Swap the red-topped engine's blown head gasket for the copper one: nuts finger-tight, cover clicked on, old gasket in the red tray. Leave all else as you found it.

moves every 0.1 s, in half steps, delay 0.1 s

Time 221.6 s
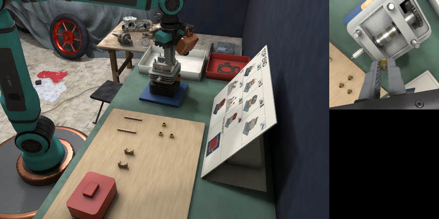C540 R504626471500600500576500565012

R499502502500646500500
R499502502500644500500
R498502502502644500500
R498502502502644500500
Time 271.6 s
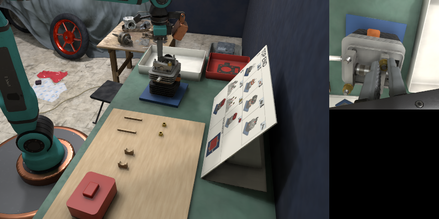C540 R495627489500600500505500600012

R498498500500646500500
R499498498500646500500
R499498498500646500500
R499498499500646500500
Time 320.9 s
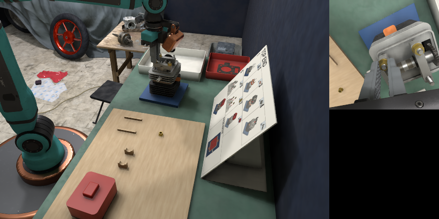C540 R490627476500600500561500579012

R499498502500648500500
R499498502500646500500
R498498501500646500500
R498498502500646500500
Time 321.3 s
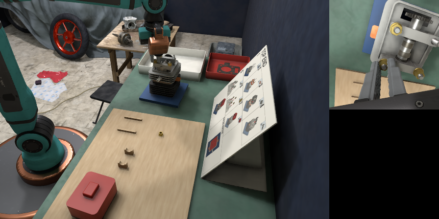C540 R490627476500600500600500509012

R498498502500646500500
R499498503500638500500
R498498501500628500500
R498498501500594500500
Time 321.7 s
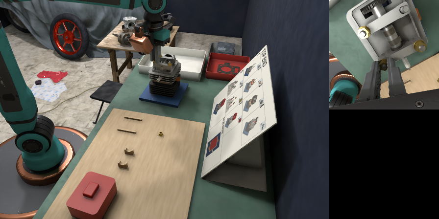C540 R490627476500600500576500435012

R499498502502556501500
hold
hold
hold
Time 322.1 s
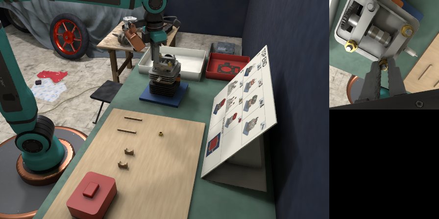C540 R490627476499600500542500409012

hold
R499498502501500498514
R499498502501500498509
hold
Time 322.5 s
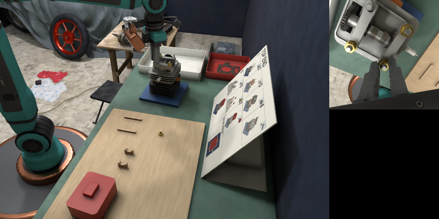C540 R490627476500600500542500409025

hold
R498496499500486500500
R498498499500444500500
R498498499500402500500
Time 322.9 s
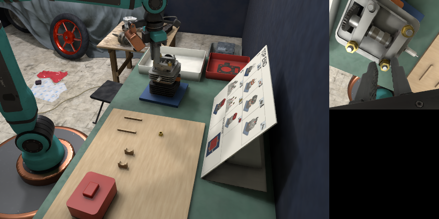C540 R490627477500600500549500413021

R498498499500370500500
R498498499500358500500
R497496500500356500500
R497498499500354500500
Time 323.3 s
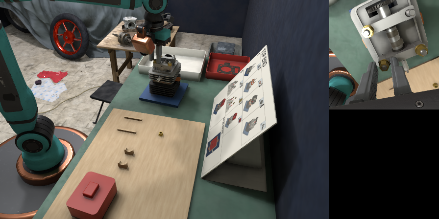C540 R490627476499600500595501468021

R498498501499354498500
R498498500500354498500
R498498500500354498500
R498498499500354500500
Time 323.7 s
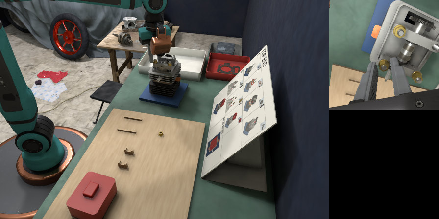C540 R490627477500600500593500538021

R498498499500354500500
R498498499500354500500
R497496500502354499500
R497496499502354499500
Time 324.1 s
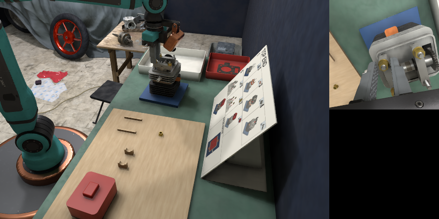C540 R490627476500600500536500593021

R498498501502354499500
R498498500500354500500
R498498500500354500500
R498498499500354500500
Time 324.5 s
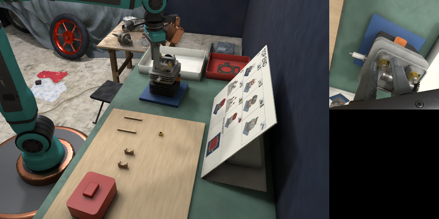C540 R490627477500600500448500585021

R498498499500354500500
R499498499500354500500
R499498498500354500500
R497498499500354500500
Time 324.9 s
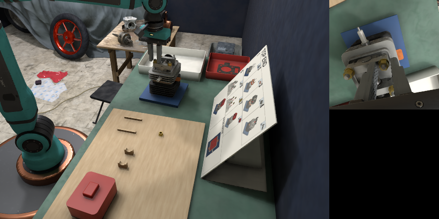C540 R490627476500600500402500521021

R498498500500354500500
R498498500500356500500
R500498500500364500500
R498498499500380500500
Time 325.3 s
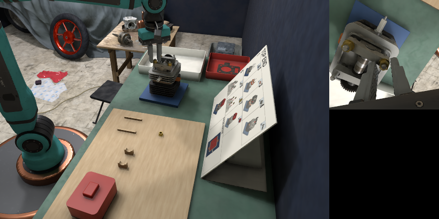C540 R490627476500600500412500452021

R498498499500416500500
R497498500500454500485
hold
hold
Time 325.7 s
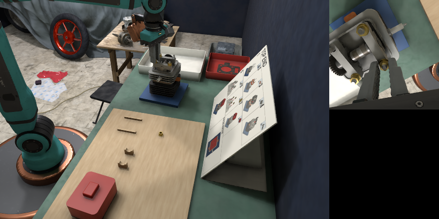C540 R490627476500600500442500418013

hold
R500498500500508500500
R500498500500546500500
R500498500500590500500
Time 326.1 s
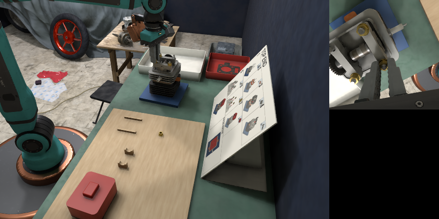C540 R490627476500600500441500419012

R500498500500624500500
R500498500500640500500
R500498500500646500500
R498498499500648500500
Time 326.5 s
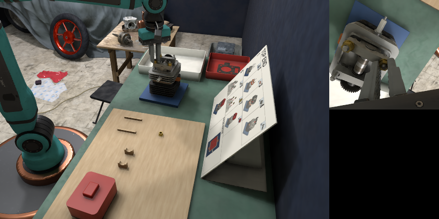C540 R490627476500600500402500481012

R498498500500648498500
R498498500500648498500
R498498500500646498500
R498498501500646500500
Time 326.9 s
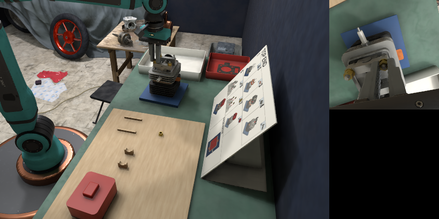C540 R490627476500600500413500550012

R498498501500646500500
R497498500500646500500
R497498501500646500500
R497498501500646500500
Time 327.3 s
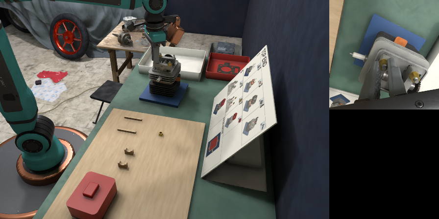C540 R490627476500600500477500597012

R498498500500648500500
R498498500500648500500
R498498501500648500500
R498498501500646500500
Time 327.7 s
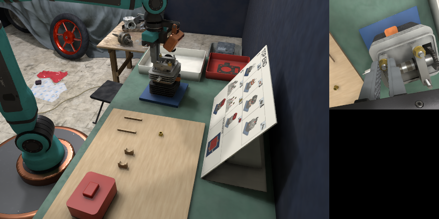C540 R490627476500600501563500577012

R498498501500646500500
R499498502500646500500
R499498502500646500500
R498498501500646500500
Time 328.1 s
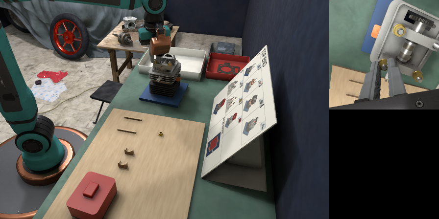C540 R490627476500600500598500517012

R498498502500646500500
R498498502500646500500
R499498503500638500500
R498498501501626502500
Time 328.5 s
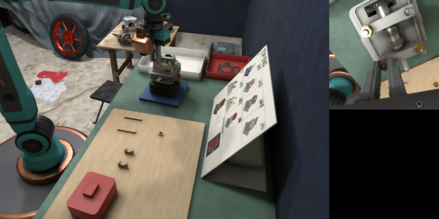C540 R490627476500600500580500441012

R499498501501590501500
R499498502502552501500
hold
hold
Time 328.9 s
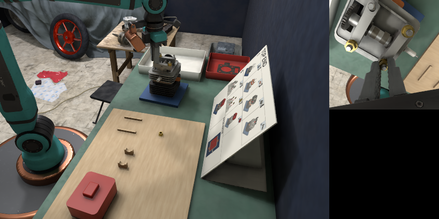C540 R490627476500600500543500410012

hold
hold
R499496502500500500515
R499496502500500500509
hold
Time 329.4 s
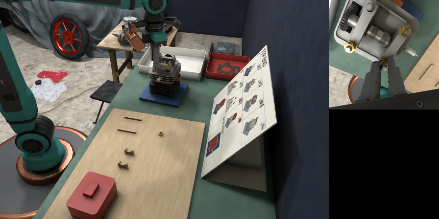C540 R490627476500600500542500409020

R498498499
R498498499501482498500
R498498499501440498500
R498498499501398498500
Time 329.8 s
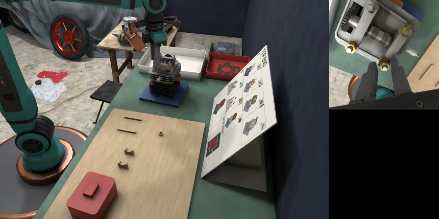C540 R490627477500600500546500411021

R498498499500370500500
R498498499500358500500
R497498500500354500500
R497498499499354498500
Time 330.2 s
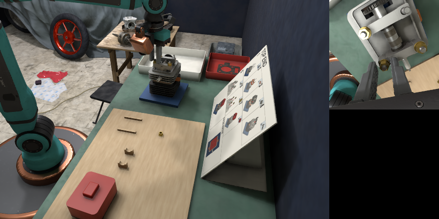C540 R490627476500600500587501452021

R498498501499354498500
R498498500500354498500
R498498500500354500500
R498498499500354500500
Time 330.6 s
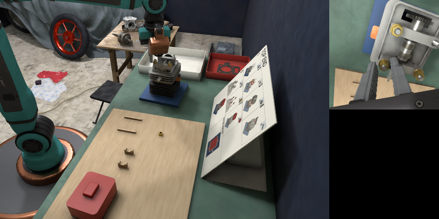C540 R490627476500600500595500530021

R498498499500354500500
R498498499500354500500
R497498500502354499500
R497496499502354499500
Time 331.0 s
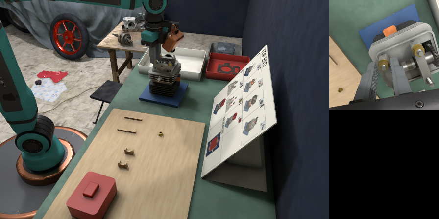C540 R490627476500600500543500590021

R498496500502354500500
R498496500500354500500
R498498500500354500500
R498498499500354500500
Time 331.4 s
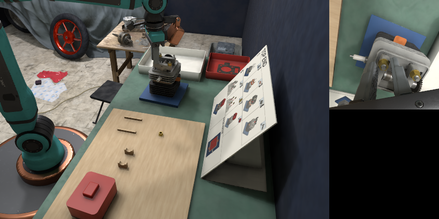C540 R490627477500600500455500589021

R498498499500354500500
R499498499500354500500
R499498498500354500500
R498498501502354499500
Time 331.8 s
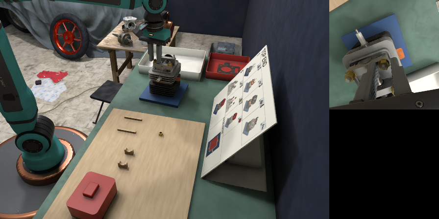C540 R490627476500600500408500538021

R498498500502354500500
R498498500500356500500
R498498500500364500500
R498498499500382500500
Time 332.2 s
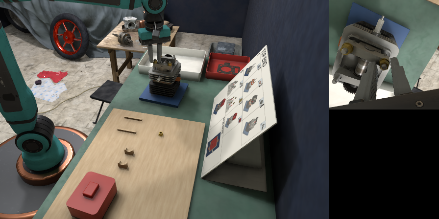C540 R490627476500600500409500459021

R498498499500422500500
R499498499500458500485
hold
hold
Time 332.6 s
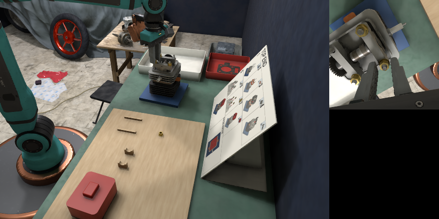C540 R490627476500600500442500418013

hold
R498498501500512500500
R498498501500552500500
R498498501500594500500
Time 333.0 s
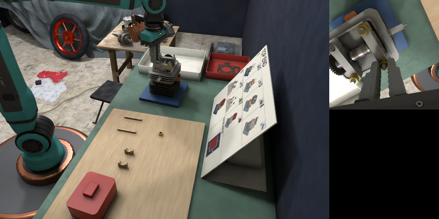C540 R490627476500600500442500418012

R498498501500628500500
R499498501500642500500
R499498502500646500500
R498498499500646500500
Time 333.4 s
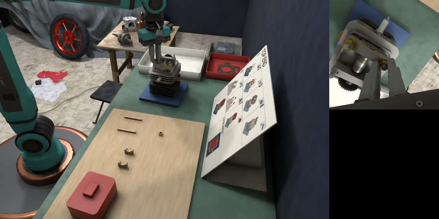C540 R490627476500600500403500474012

R498498500500648500500
R498498500500648500500
R498498500500648500500
R498498501499648498500
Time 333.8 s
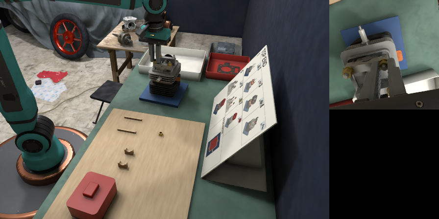C540 R490627476499600500410499544012

R498498501499648498500
R499498502498648499500
R497498501500648500500
R498498501500648500500
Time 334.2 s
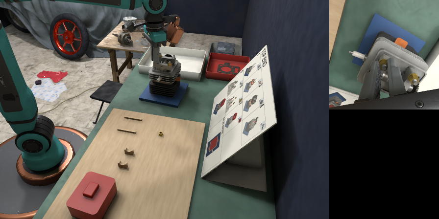C540 R490627476500600500481500598012

R498498500500642500500
R498498500500630500500
R498498501500604500500
R498498501500566500500
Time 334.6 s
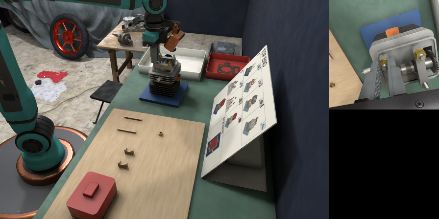C540 R490627476500600500555500584012

hold
hold
hold
hold
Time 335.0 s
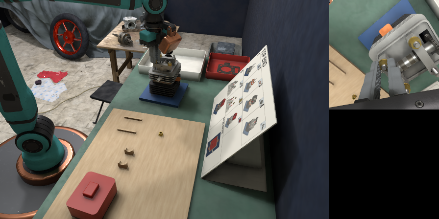C540 R490627476500600500571500571012

R499498501500522500500
R499498501500546500500
R499498501500566500500
R499498502500572500500
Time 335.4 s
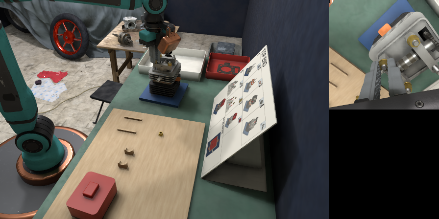C540 R490627476500600500577500564012

R499498502500574500500
R499498502500574500500
R497498501500576500500
R498498501500576500500
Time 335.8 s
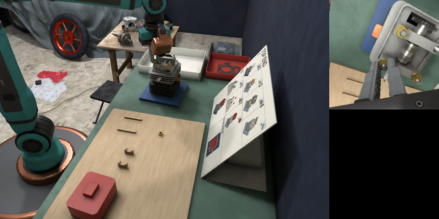C540 R490627476500600500597500523013

R498498500500576500500
R498498500500572500500
R498498500500560500500
R498498500500544500500
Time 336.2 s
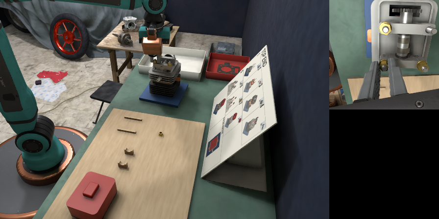C540 R490627477500600500599500487014

R498498498500532500500
R498498499500528500500
R497498499500526500500
R497498499500526500500
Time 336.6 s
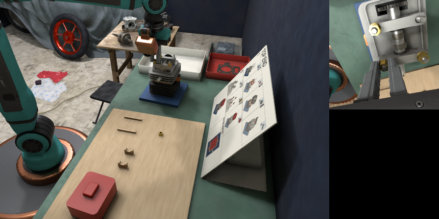C540 R490627476500600500594500465014

R498498501500532500500
R498498501500538500500
R498498501500532500500
hold
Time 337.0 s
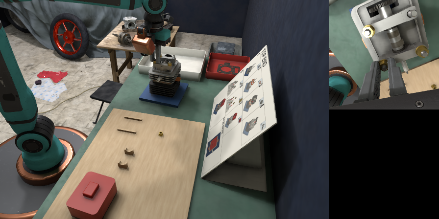C540 R490627476500600500585500447013

R497498499
hold
hold
R497498500500524500500
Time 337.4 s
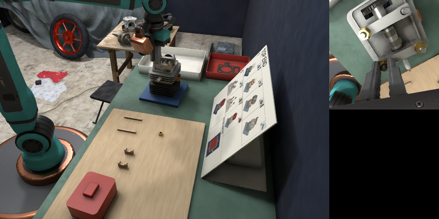C540 R490627477500600500582500443013

R497498500500544500500
R497498500500558500500
R497498500500554500500
R497498500500494500500
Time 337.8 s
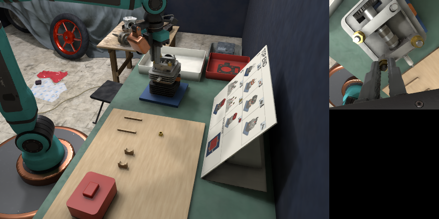C540 R490627476500600500568500426013

hold
hold
hold
hold
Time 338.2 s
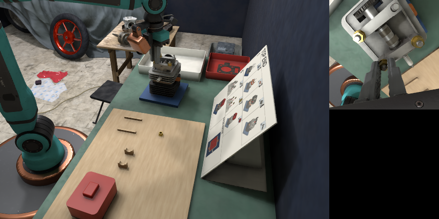C540 R490627476500600500572500431013

R499498501500500500514
R499498501500500500512
hold
R499498499
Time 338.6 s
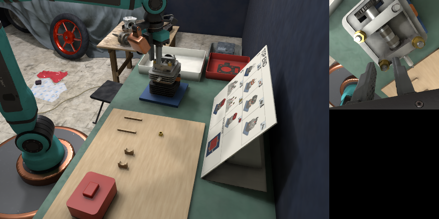C540 R490627477500600500572500431025

R499496499
R499480499
R499462499
R499446487500490500500
R499444473500478500506
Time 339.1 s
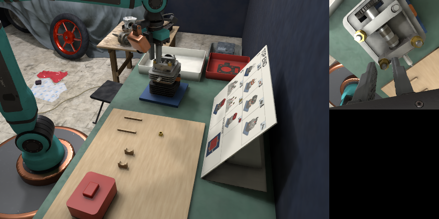C540 R490624476500600500573500431025

R502468443500456500500
R504500414500436500500
R507536391500414500500
R509558380500398500500
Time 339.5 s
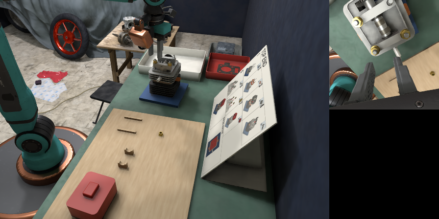C540 R491620467500600500587500451031

R508570378500386500500
R509574382499380498500
R508576384498376498500
R507578384498374498500
